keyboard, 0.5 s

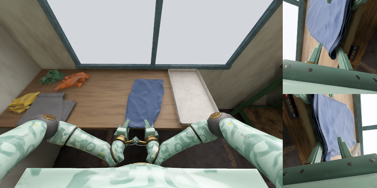R 27 632 251, -17 49 86, 0 -87 49, 41. L -83 632 252, 17 49 85, 0 87 -50, 41. Base. Head 0 52. Camera 1453, 0 79 62, 100 0 0

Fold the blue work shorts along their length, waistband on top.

R> a2 f8 w5 x19 L> a1 f8 w4 x20
